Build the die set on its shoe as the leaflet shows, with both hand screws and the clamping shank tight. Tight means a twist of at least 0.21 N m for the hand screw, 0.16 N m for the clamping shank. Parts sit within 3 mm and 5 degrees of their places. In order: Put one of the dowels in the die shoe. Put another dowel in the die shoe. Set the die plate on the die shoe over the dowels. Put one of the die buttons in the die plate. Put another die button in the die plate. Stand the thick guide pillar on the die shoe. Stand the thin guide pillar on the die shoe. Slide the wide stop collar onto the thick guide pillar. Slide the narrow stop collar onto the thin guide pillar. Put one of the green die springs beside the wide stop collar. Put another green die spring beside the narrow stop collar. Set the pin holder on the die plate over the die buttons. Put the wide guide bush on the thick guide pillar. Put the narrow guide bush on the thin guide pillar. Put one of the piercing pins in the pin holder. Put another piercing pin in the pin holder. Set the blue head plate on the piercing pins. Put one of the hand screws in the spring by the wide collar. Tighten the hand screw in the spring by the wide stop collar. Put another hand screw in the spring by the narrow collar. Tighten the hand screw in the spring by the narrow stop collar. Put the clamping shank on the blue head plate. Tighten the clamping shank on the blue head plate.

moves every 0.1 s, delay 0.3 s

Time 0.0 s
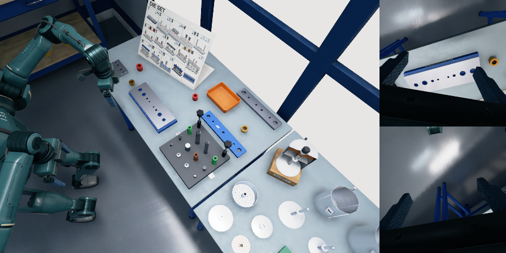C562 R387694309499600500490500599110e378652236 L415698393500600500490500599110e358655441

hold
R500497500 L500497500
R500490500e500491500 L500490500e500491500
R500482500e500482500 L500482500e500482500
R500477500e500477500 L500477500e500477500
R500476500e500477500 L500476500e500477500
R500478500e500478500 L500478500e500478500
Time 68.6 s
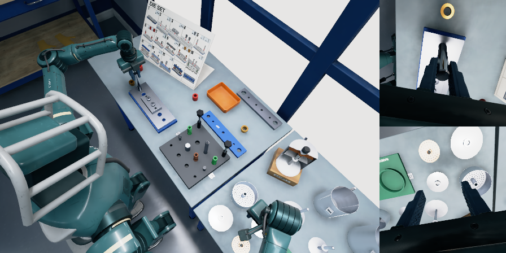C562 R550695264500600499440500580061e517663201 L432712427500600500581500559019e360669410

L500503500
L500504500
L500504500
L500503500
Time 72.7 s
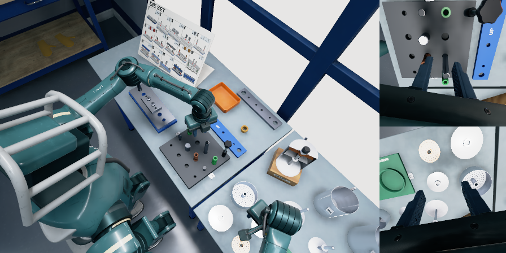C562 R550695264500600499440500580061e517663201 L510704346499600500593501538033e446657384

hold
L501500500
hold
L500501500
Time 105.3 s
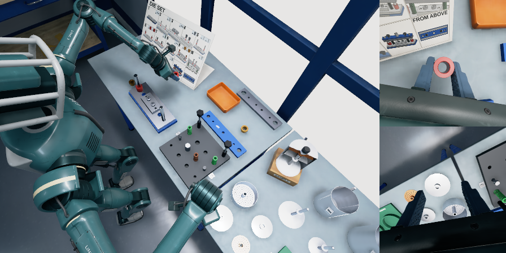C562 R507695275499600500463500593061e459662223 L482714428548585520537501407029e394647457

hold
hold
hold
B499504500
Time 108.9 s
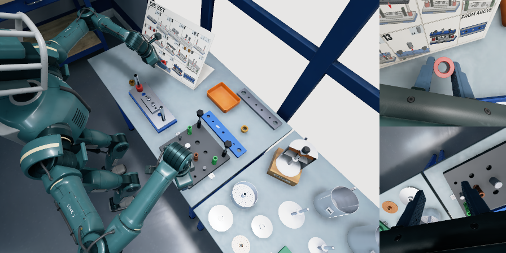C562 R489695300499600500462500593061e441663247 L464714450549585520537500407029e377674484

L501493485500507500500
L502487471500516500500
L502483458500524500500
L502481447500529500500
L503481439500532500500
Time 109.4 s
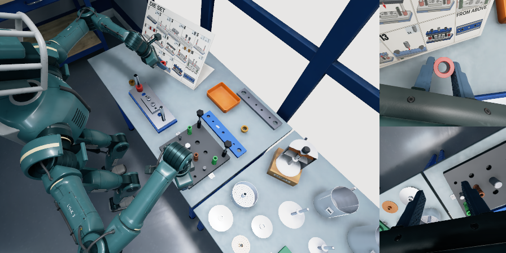C562 R489695300499600500462500593061e441663247 L464713447550585517532500405029e378673484

L503483435499533501500
L502486435499532501500
L500490435499533500500
L500493435500534499500
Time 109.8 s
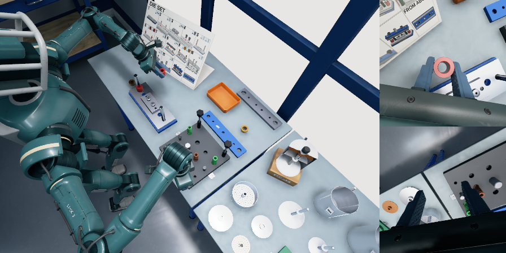C562 R489695300499600500462500593061e441663247 L465704422552585493486501401029e388671479

L499497441500533500500
L499500450499530500500
L499502467499521500500
L500502484500511500500
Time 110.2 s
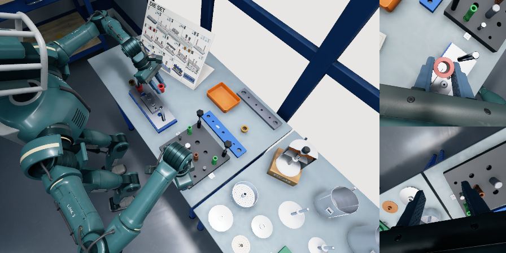C562 R489695300499600500462500593061e441663247 L466701397544585472446500416029e398670472

L500501495
hold
hold
hold
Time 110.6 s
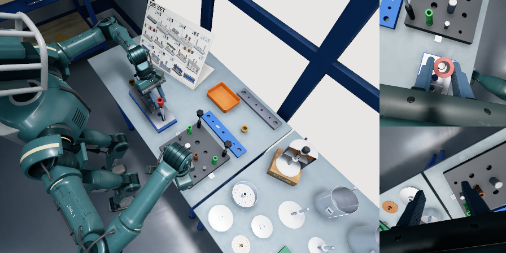C562 R489695300499600500462500593061e441663247 L465701382532585459422500438029e406672464

L500501500
L500504500
L500505500
L501505500e499501501
L501505500e500499500
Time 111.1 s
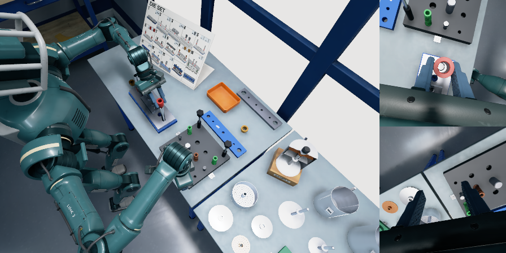C562 R489695300499600500462500593061e441663247 L465701381532585459422500438029e406672464

L500506500e499501501
L500505500e499503501
L500503500e500500500
L500504499e500500500
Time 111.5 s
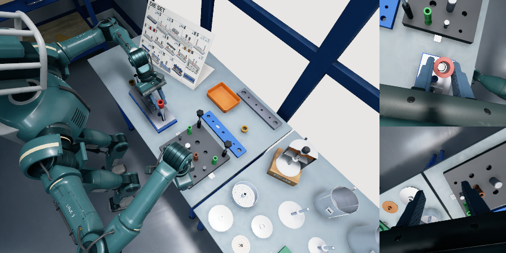C562 R489695300499600500462500593061e441662247 L466704381532586459422500438029e406673464

L500504500
L500503500
L500503500
L500502500
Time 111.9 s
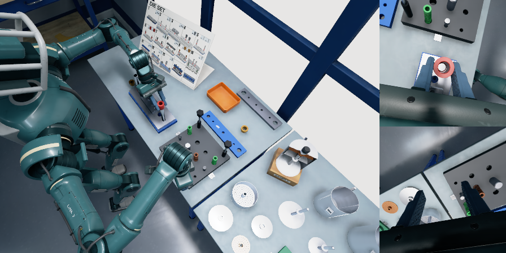C562 R489695300499600500462500593061e441663247 L466706381532586459422500438029e406674464

L500501500
hold
hold
L500506500
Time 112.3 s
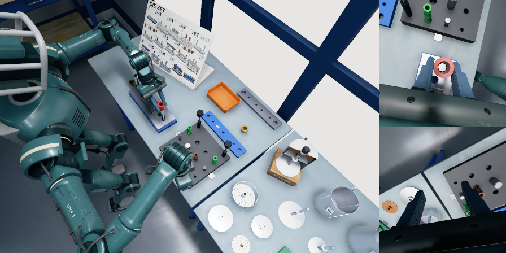C562 R489695300499600500462500593061e441662247 L466707381532585459422500438029e405674464

L500513500
L500521500e497508503
L500527500e498508501
L500531500e497510502
L500532500e497510502
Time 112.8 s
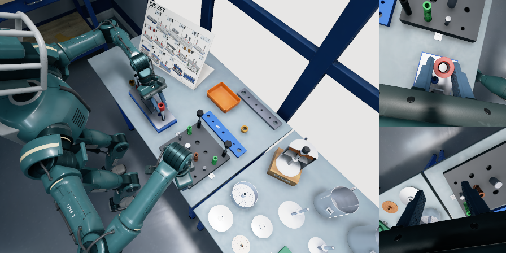C562 R489695300499600500462500593061e441662247 L466710381532585459422500438029e405676465

L500531500e498509501
L500528500e498508501
L499521500e499506500
L500514501e499504500
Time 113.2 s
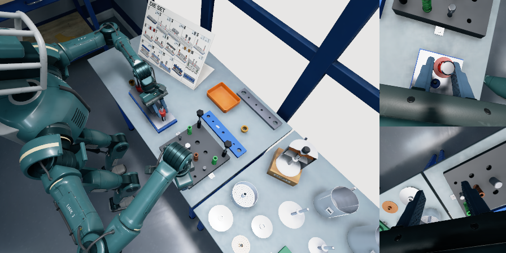C562 R489695300499600500462500593061e441662247 L466723381532585459422500438029e404680465

L500508501
L500505500
hold
hold
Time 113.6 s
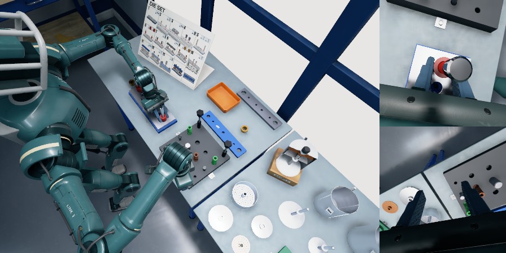C562 R489695300499600500462500593061e441662247 L466732381532585459422500438029e404683465

L500500500500500500500
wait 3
L500500500500500500514
hold
hold
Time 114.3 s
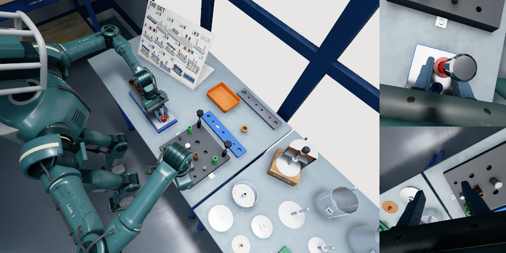C562 R489695300499600500462500593061e441662247 L466733381533585459422500438029e404683465

hold
hold
hold
R501502506500504500476 L500495500
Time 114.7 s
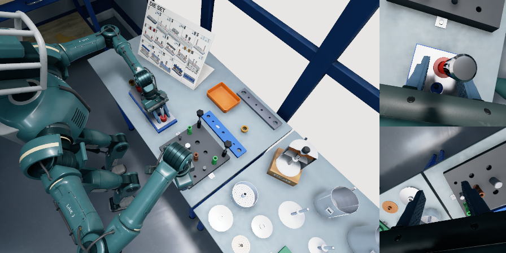C562 R489695300499600500462500593061e441662247 L466733381533585459422500438043e404683465

R502504512500510500500 L500487500
R503507522500518500500 L500473500
R503510531500526500500 L500459499
R504512537501533500500 L500448500
R504513539501538500500 L500441500500500501539
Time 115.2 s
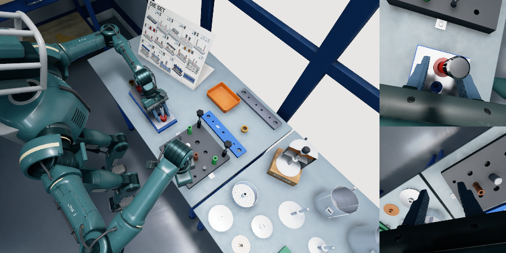C562 R489696304500600500472500596044e442662248 L466729381533585459422500438043e404682465

R505514541501540500500e520494525 L496440501e501466499
R505514543501540500500e521493529 L490441502
R505514544501540500500e520495530 L480443504
R505514544501540500500 L472446505
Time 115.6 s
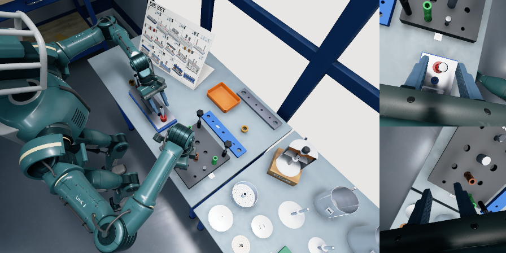C562 R491701319500600500522500598037e450660256 L466706381532585459422499438051e405672465

R505514542500540500500 L466450506
R505514541500540500500 L463452507
R504513539501540500500 L461454507
R504512536501539500500 L459455507500501500500e479476509
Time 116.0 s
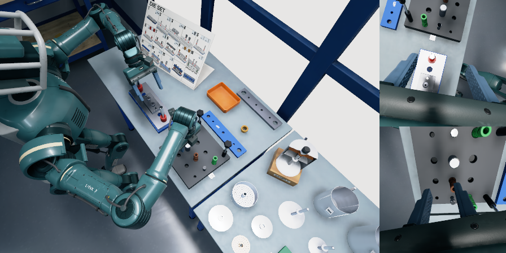C562 R494708340500600500578501563037e461658273 L454680384532585459422500438082e400656468

R503511531501540500500 L458456508e477475508
R503510528500539500500 L458457508
R503508524500536500500e505497524 L461461507
R502507521500531500500 L467467506
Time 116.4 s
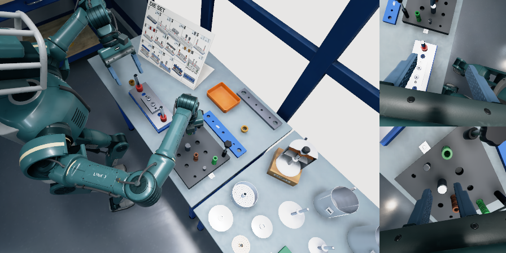C562 R495714356499600500600501509037e466659287 L437660387533585459422500438082e391646472

R502504514501522499500 L476477505
R501503509501513499500 L486486503
R501501504500506500500 L494494501
hold
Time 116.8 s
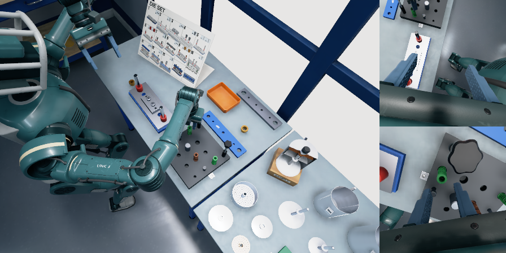C562 R496717365500600500594500465037e467658296 L422646390533585459422500438082e384639473

hold
hold
R501506500
R502512500
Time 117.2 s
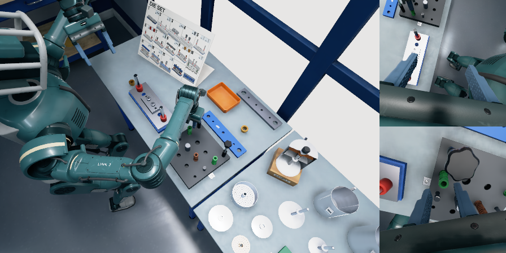C562 R496717366500600500592500460037e468658297 L421645390532585459421500438082e384638473

R502519499
R501522499
R500519500
R500513500
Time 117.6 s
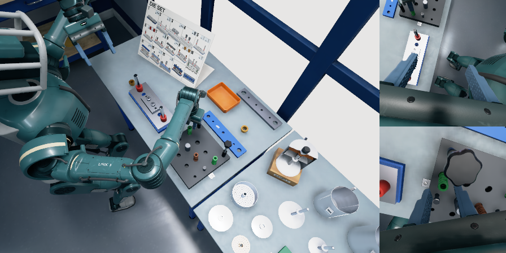C562 R497720366500600500592500460037e468659297 L421645390532585459421500438082e384638473

R500507500
R500505500
hold
hold
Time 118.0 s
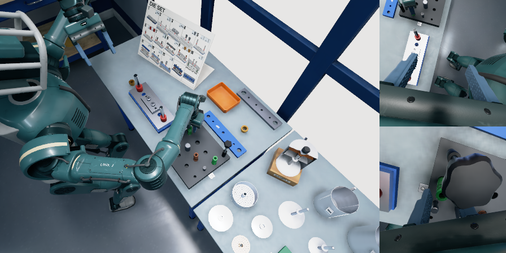C562 R497728365500600500592500460037e468663297 L421645390532585459421500438082e384638473

R500499500500501500462
hold
R500500500
hold
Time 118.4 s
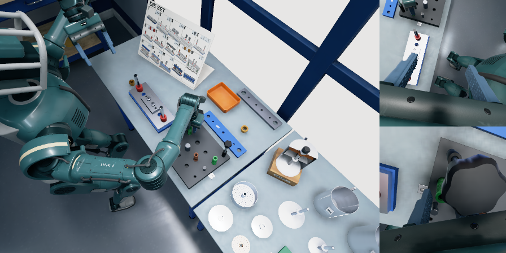C562 R497728365500600500591500460037e468664297 L421645390532585459421500438082e384638473

hold
hold
hold
hold
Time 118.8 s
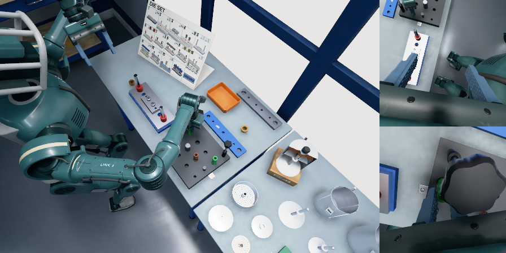C562 R497728365500600500591500459019e468664297 L421645390532585459421500438082e384638473

R500493500 L501497496
R500483500 L503493491
R498466501500499500500 L507488482
R496453504500498500500 L510483475e513481479
R487445512500494500500 L512482471e514479475
R477445520500490500500 L511483472e513481475
R468452529500485500500 L508487479
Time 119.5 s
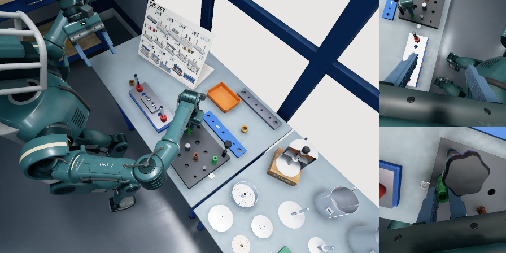C562 R497721366500600500592500460019e468660297 L422642386532585459421500438082e387636469

R461462535500481500500 L505492487
R456473540500479500500 L503496495
R453482543500479500500 L501499499
R452492544500479500500e493491540
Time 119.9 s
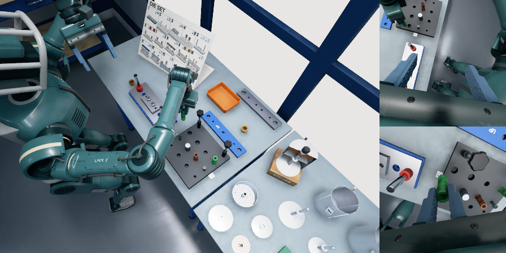C562 R488698374500600500596500473019e466650302 L427635375532586459421500438082e392627459

R451501544500478500500e491494542
R453511544500477500500e491502542
R454519543500477501500e490507543
R456529540500477501500
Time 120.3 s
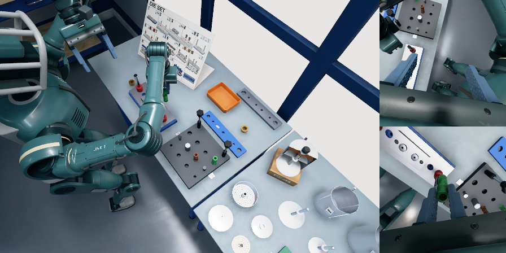C562 R468690392500600500600500504019e464645317 L427634373532585459422500438082e393627458

R461536536501477500500
R468541529501480500500
R476541522501485500500
R487533513501491500500
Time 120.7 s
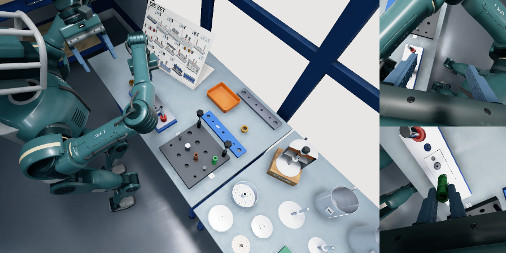C562 R448698410500600499593500538019e459647336 L427634373532585459421500438082e393627458

R495522506500496500500
R499510501
R500503500
hold
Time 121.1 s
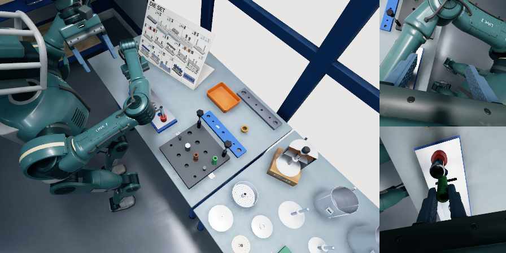C562 R438714420500600500581500558019e456656347 L427634373532585459421500438082e393627458

hold
R500501500
R501503500
R502505500
R502505500501500500500
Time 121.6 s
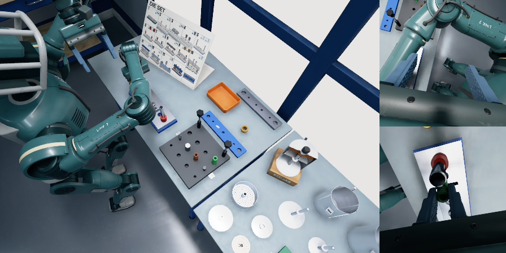C562 R437717420500600500581500559019e456657348 L427634373532585459421500438082e393627458

R502505500
R501505499
R501505500
R501504500
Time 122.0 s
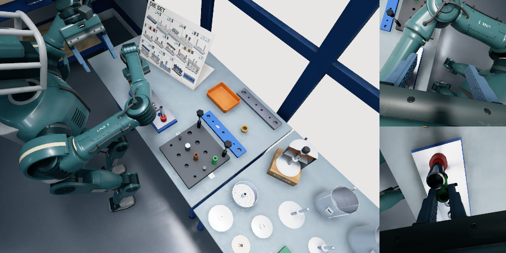C562 R438719420500600500581500559019e456658348 L427634373532585459421500438082e393627458

R500504500
R500504500
R500504500
R500505500
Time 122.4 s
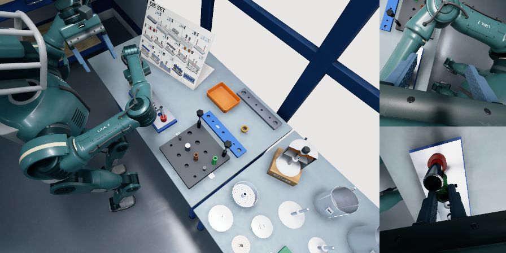C562 R438721420500600500581500559019e457659347 L427634373532585459421500438082e393627458

R500504500
R500504500
R500504500
R500505500
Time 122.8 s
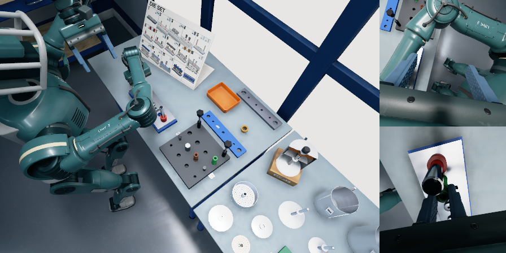C562 R438723420500600500581500559019e457660347 L427634373532585459421500438082e393627458

R500505500
R500504500
R500503500
hold
